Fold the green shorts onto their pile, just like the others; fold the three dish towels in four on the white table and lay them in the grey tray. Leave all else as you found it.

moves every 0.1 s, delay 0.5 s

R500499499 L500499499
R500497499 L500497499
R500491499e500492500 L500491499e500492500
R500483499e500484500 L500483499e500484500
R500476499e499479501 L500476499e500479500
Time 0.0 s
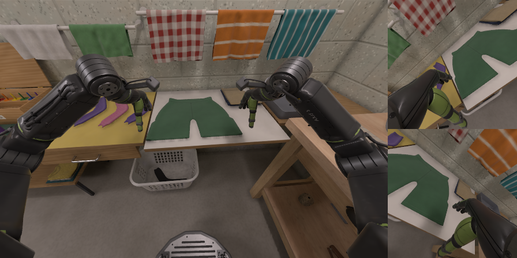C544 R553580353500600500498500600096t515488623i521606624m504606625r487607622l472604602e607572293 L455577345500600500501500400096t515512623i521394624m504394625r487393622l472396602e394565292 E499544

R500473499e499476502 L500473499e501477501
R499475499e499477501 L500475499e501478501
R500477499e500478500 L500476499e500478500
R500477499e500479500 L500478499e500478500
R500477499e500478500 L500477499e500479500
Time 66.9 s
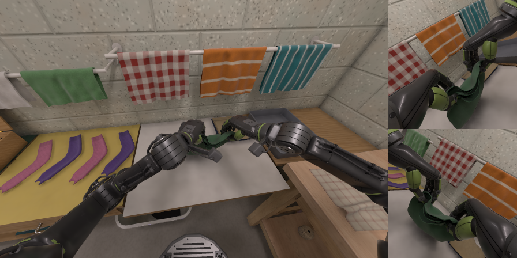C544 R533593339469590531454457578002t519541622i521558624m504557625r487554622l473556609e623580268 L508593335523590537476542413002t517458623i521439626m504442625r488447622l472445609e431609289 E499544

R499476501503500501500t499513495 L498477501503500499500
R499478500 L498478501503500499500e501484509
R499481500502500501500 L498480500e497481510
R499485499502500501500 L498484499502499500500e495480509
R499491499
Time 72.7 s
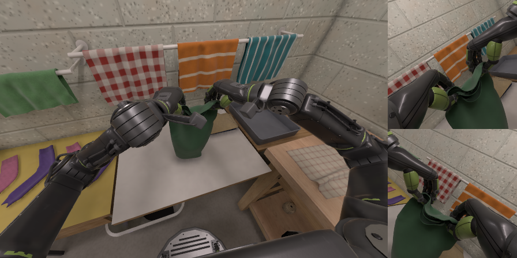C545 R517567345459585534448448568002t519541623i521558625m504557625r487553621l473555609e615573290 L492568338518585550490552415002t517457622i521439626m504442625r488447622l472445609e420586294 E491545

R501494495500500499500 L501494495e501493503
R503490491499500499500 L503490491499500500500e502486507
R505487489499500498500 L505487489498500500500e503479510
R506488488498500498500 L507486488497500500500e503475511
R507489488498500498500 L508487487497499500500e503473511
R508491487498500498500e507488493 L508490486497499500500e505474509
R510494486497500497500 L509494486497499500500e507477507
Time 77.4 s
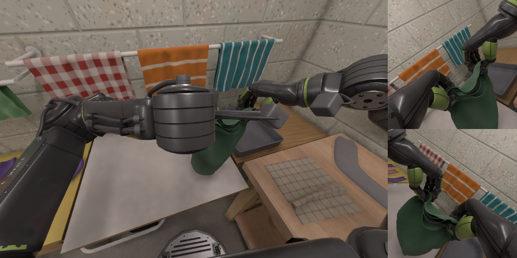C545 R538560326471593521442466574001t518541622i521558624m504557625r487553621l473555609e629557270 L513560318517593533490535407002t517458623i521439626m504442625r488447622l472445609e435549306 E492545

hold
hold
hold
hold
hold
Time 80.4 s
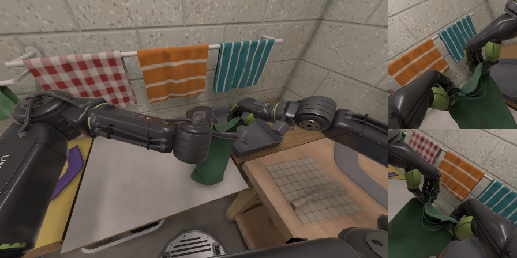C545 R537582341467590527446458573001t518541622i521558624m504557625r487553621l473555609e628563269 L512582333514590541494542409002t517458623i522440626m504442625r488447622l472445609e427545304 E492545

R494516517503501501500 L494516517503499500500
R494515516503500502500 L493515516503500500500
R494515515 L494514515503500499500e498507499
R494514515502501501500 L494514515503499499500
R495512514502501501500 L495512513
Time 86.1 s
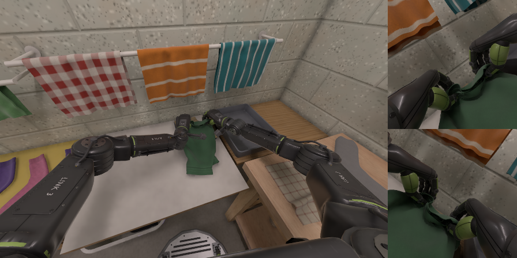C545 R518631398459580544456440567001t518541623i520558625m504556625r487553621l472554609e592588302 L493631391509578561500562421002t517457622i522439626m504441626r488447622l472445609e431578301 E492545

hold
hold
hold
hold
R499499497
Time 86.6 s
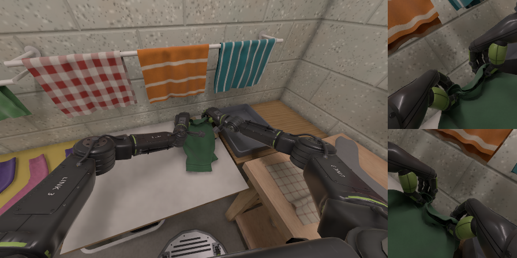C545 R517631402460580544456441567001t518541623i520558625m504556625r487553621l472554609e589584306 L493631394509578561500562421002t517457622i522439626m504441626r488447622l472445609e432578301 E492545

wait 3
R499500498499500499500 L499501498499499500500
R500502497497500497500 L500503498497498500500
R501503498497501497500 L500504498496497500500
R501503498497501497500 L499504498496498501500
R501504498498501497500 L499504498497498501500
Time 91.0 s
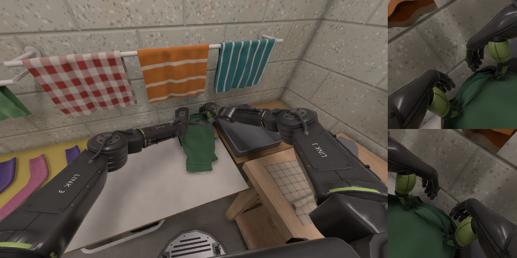C545 R516631411468587538454451574044t513515625i521575625m504575625r487575622l473577609e575566317 L490631403504585553504553415046t514486625i521425625m504425626r487425622l472424609e441576303 E492545

Ri500501500 Lt500501500r500496500
hold
hold
hold
hold
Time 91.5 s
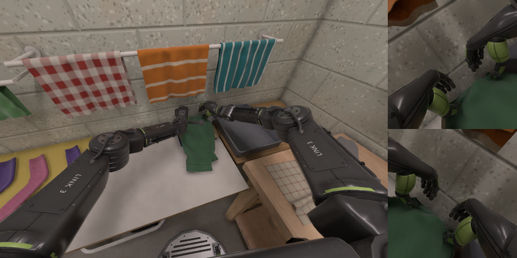C545 R515630413468586538454450573039t515520624i521574625m504574625r487574622l473576609e572565318 L490631405504585553504553415038t515480624i521427625m504427625r487428622l472425610e443576302 E492545

hold
R499492496m500501500l500501500 L499492497t500501500i500499500m500499500r500499500
R500486494t500498500i500501500r500501500l500502500 L499486496500501500500m500498500l500499500
R501482492500501500500m500501500 L498482494i500499500
R501483489t500498500i500502500m500502500r500502500 L498482491500501500500t500502500i500498500r500498500l500498500
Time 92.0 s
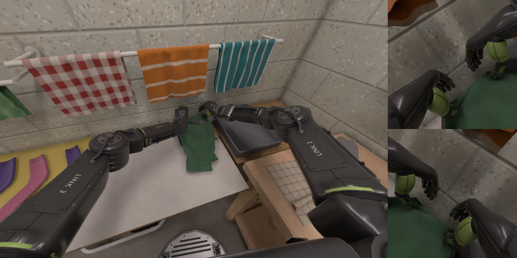C545 R515630413468586538454450573040t515520624i521574626m504574625r487575622l473577609e571565318 L490631405504584553504553415040t515481624i521426625m504426625r487425622l473423609e443576302 E492545

R501484486l500501500 L498483488500502500500m500499500
R501484484t500498500i500502500m500502500r500502500l500502500 L498485486500502500500t500503500i500498500m500498500r500498500l500498500
R503485480499499500500 L498487482499503500500e481488499
R505486476499499500500t500497500i500502500m500502500r500502500l500502500 L497488478498504500500t500502500i500498500m500498500r500498500l500498500e478486498
R507487468498498499500i500502500r500502500 L495489470496504500500e475486497
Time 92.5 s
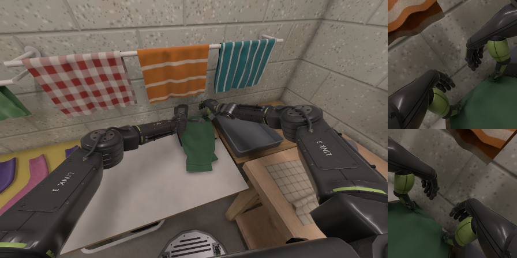C545 R516625412468587539454450574042t515518624i521575626m504575625r487576622l472578609e576563317 L490626403505584553503553415042t515481624i521425625m504424625r487424622l473422609e439573303 E492545

R509488462497497498500t500498500i500503500m500502500r500503500l500502500 L495490463495504499500t501502500i500497500m500498500r500497500l500497500e473486495
R511488457495496497500 L495491456494505499500i500498500r500498500e470486492
R513491453494495497500t500498500i500502500m500502500r500502500l500502500 L495492452492506500500t500503500i500498500m500498500r500498500l500498500e471485491
R513492452494494497500 L495493450491506500500t500502500e473486490
R512494452493494497500t500498500i500502500m500502500r500502500l500502500 L496495450491506500500t500502500i500498500m500498500r500498500l500498500e476485490
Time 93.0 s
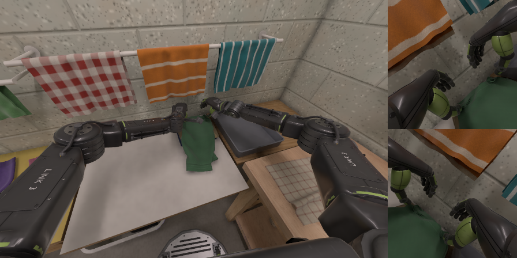C545 R518617402468587537453451574048t515515624i521578626m504578625r487578622l472581609e590570310 L489618394507585551499552414048t514485624i521422625m504422625r487421622l473419610e428566303 E492545

R510496455493495497500 L498497453491505500500
R509499458493495496500t500498500m500502500l500502500 L499499455491505501500t500502500i500498500m500498500r500498500
R508500462494495496500i500501500 L501500458492505501500
R507502465494496496500i500501500r500501500 L501503460493505501500l500499500e491494495
R505505467494497496500m500501500 L502505461493504501500r500499500e493494497
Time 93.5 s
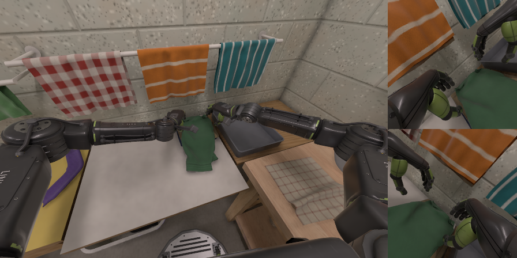C545 R526612379470591528445460573053t515513624i521581626m504581625r487581622l472583609e607565300 L487615370512591539491541409054t515487624i521419625m504419625r487419622l473416610e412559298 E492545

R505506469494496496500t501499500i500501500r500502500l500501500 L502506462493504501500t500501500i500499500m500499500e495497498
R504508470494496495500 L502508464493504501500e496500498
R504507472495497495500t500499500i500501500m500501500 L502508467494504502500m500499500r500499500e499501500
R503509474496497495500 L503508468494503502500e501501501
R503509477496497496500 L503509470494503501500e502502501
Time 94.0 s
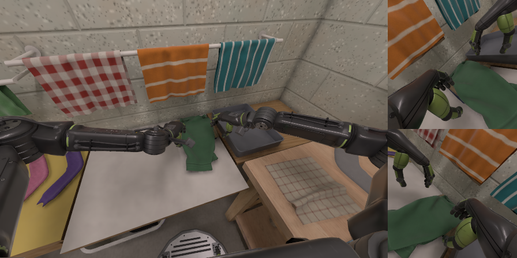C545 R531613359475596516437472573057t514511624i521583626m504583625r487583622l472586609e617560290 L487615347514596526482528406057t515489624i521417625m504417625r487417622l472414610e403554294 E492545

R502508480496498496500 L503509473495503501500
R501508482496498497500 L503508477495502501500
R500505488498498498500 L502504486497501501500
hold
hold
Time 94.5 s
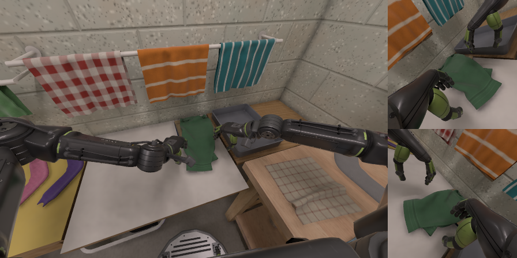C545 R534618344483598506431484570059t515510624i521584626m504584625r487585622l472587609e621559284 L488620328512598513475516404059t515490624i521416625m504416625r487416622l472414610e402554293 E492545

hold
hold
L499499499
R499499500
hold
hold
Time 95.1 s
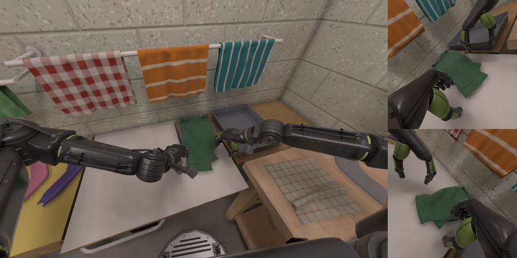C545 R535621338487599501428490569059t515510624i521584626m504584625r487585622l472587609e622559283 L490623321511599508473510404059t515490624i521416625m504416625r487415622l472414610e403555294 E492545

hold
R494500495499499498500t500501500i500499500m500499500r500499500l500499500
R488502492498498496500i499500500m501500500r500497500l500497500
R485503490498497495500t500506500i500497500m500499500
R484505489497496494500t500503500i500496500m500496500r500497500l500497500
R485507489497496494500t500506500i500497500m500498500
R485509489497497494500t500501500i500498500m500497500r500498500
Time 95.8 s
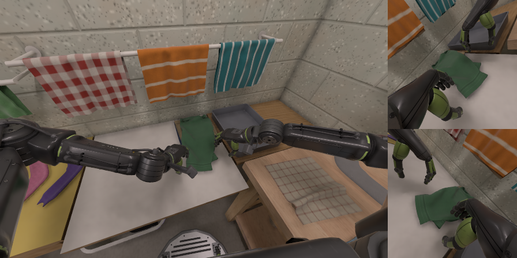C545 R534621338487599501428490569059t515510624i521584626m504584625r487585622l472587609e622559283 L490623321511599508473511404059t515490624i521416625m504416625r487415622l472414610e403555294 E492545

R486510489498497494500t500504500i500498500m500499500
R487511490498497494500t500499500i500499500m500498500
R489512492498497495500m500499500
R491513493498497496500
R493515494499498497500
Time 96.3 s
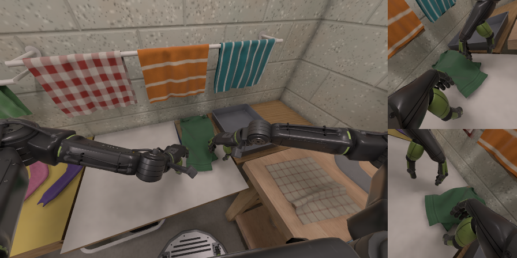C545 R527624333497600495424501565050t515515624i521580626m504581625r487581622l472582609e617560290 L490623321511599508473510404059t515490624i521416625m504416625r487415622l472414610e403555294 E492545

R494515494499498497500t500499500
R495514495499499497500
R497512496499499498500
R498507497
R499502499
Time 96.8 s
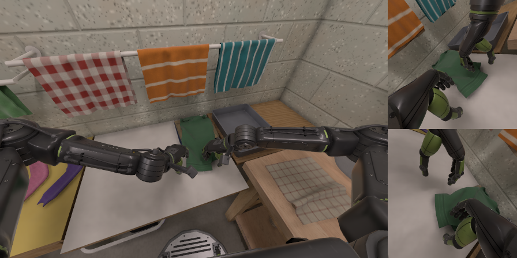C545 R522631329507599491421510560049t515515624i521579626m504579625r487580622l472582609e610563298 L490623321511599508473511404059t515490624i521416625m504416625r487415622l472414610e403555294 E492545

hold
hold
hold
R500503499
R500507499
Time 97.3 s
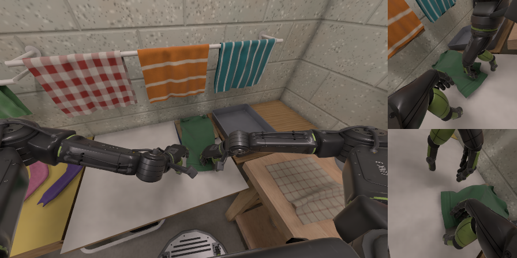C545 R520638327510599490420514559050t515514624i521579626m504579625r487580622l472582609e607567300 L490623321511599508473511404059t515490624i521416625m504416625r487415622l472414610e403555294 E492545

R499508498
R499506498
R499503499
R500501499
hold
R500500499
R501500502
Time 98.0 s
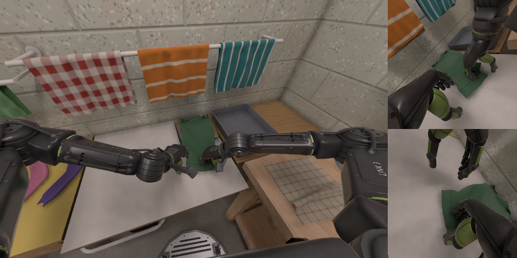C545 R520640327510599490420514559050t515514624i521579626m504579625r487580622l472582609e606568300 L490623321511599508473511404059t515490624i521416625m504416625r487415622l472414610e403555294 E492545

R503500506
R504500508
R504500508
R504500508
R505500509
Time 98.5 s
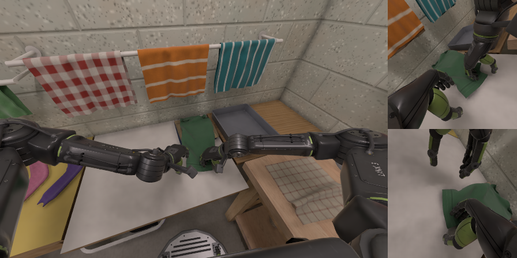C545 R521641327510599490420514559050t515514624i521579626m504579625r487580622l472582609e606569300 L490623321511599508473511404059t515490624i521416625m504416625r487415622l472414610e403555294 E492545

R504500508i500501500
R504500508m499501501
R504500507i500502500
R505500507
R505500508
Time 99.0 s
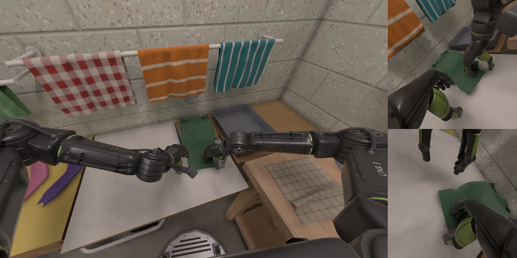C545 R523642332510599490420514559049t515514624i521578626m504579625r487580622l472582609e606568300 L490623321511599508473511404059t515490624i521416625m504416625r487415622l472414610e403555294 E492545

R504500508
R504500508m500502500
R504500508
R504500508
R504500507
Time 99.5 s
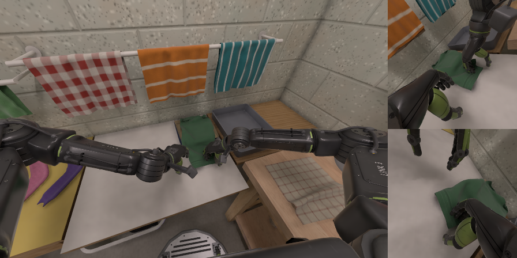C545 R525642336510599490420514559050t515514624i521579625m504579625r487580622l472582609e607567300 L490623321511599508473511404059t515490624i521416625m504416625r487415622l472414610e403555294 E492545

R502500504
hold
hold
hold
R499500497
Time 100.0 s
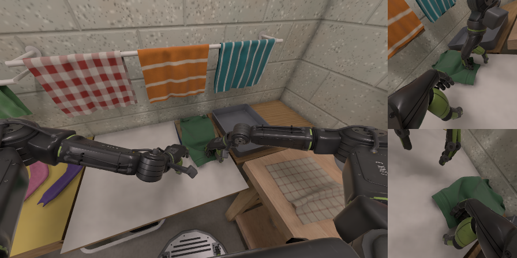C545 R527642341510599490420514559050t515514624i521579625m504580625r487580622l472582609e607567300 L490623321511599508473511404059t515490624i521416625m504416625r487415622l472414610e403555294 E492545

R498499492m500500501
R498499488i500502499
R497500486
R497500486
R497499486i500501500
R497499486i500500501
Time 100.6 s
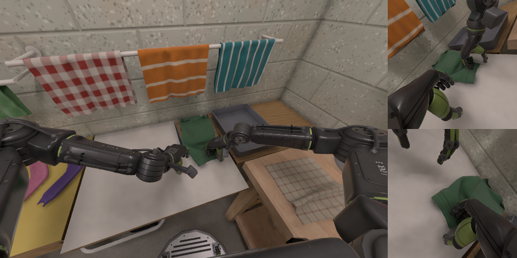C545 R527642341510599490420514559050t515514624i521579625m504580625r487580622l472582609e606567300 L490623321511599508473511404059t515490624i521416625m504416625r487415622l472414610e403555294 E492545

R496499487i500499501m500500499
R496499487
R497499487m500499499
R497499487
R497499487
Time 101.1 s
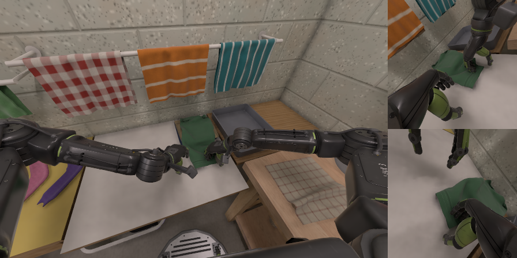C545 R526641335510599490420514559051t515514624i521581625m504580626r487580622l472582609e608567299 L490623321511599508473511404059t515490624i521416625m504416625r487415622l472414610e403555294 E492545

R497500487
R497500487
R498500490
R499500494i500499500m500500501
hold
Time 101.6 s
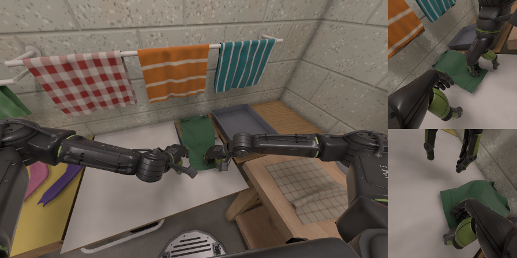C545 R525641328510599490420514559050t515514624i521580625m504579625r487580622l472582609e609568297 L490623321511599508473511404059t515490624i521416625m504416625r487415622l472414610e403555294 E492545

hold
R500492499
R501485500
R503482503
R506484505
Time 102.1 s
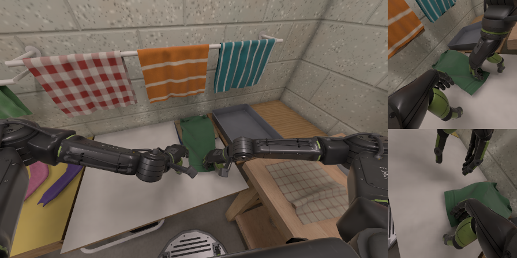C545 R524642324510599490420514559050t515514624i521580625m504579625r487580622l472582609e609569297 L490623321511599508473511404059t515490624i521416625m504416625r487415622l472414610e403555294 E492545

R510488507
R513492510501501499500
R516495514
R519496516501501499500
R520497517
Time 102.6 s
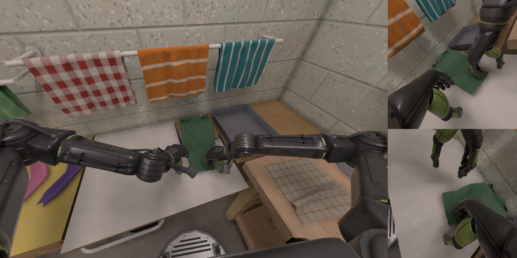C545 R525636325510599490420514559050t515514624i521579625m504579626r487580622l472582609e611567296 L490623321511599508473511404059t515490624i521416625m504416625r487415622l472414610e403555294 E492545

R518498515501502499500
R511498508
hold
R499499499
hold
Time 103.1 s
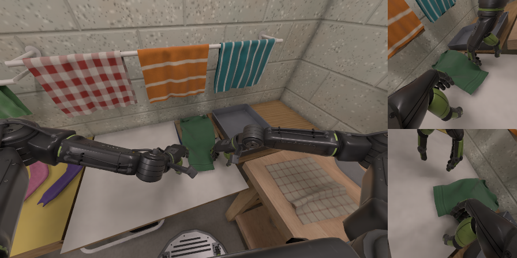C545 R533633331511599491421514560050t515514624i521579625m504579626r487580622l472582609e614564293 L490623321511599508473511404059t515490624i521416625m504416625r487415622l472414610e403555294 E492545

R499499499
hold
R499499502
R500499507501499499500
R500500511502499499500
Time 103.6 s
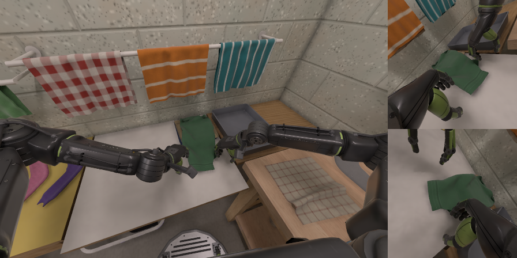C545 R538633335512599491422514561050t515514624i521579625m504579626r487580622l472582609e616563291 L490623321511599508473511404059t515490624i521416625m504416625r487415622l472414610e403555294 E492545

R500501513503500499500e494498507
R500502512503500499500
R500502510
R500505507501500499500
R500507505
R500509503
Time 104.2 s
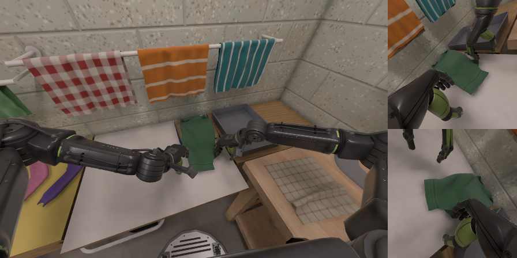C545 R538634339512599493422514561050t515514624i521579625m504579626r487580622l472582609e615563292 L490623321511599508473511404059t515490624i521416625m504416625r487415622l472414610e403555294 E492545

R499510501
R499508500
R500504499
hold
hold
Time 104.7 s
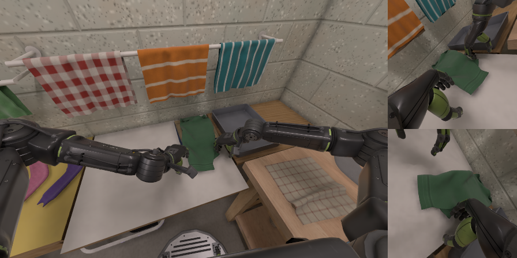C545 R539637344514599495422514561050t515514624i521579625m504579626r487580622l472582609e613563294 L490623321511599508473510404059t515490624i521416625m504416625r487415622l472414610e403555294 E492545

hold
R499500499
R499503499
R499505499
R500505499
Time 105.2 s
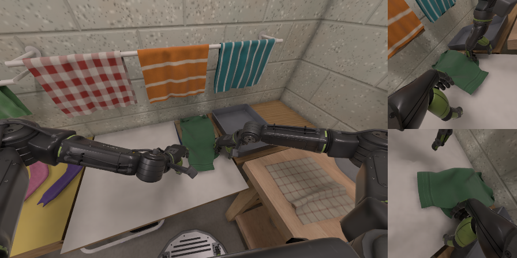C545 R539640344514599495422514561050t515514624i521579625m504579626r487580622l472582609e612565295 L490623321511599508473511404059t515490624i521416625m504416625r487415622l472414610e403555294 E492545

R500503499
hold
R500501496i500501500
R500501493
R501500490
R501500489
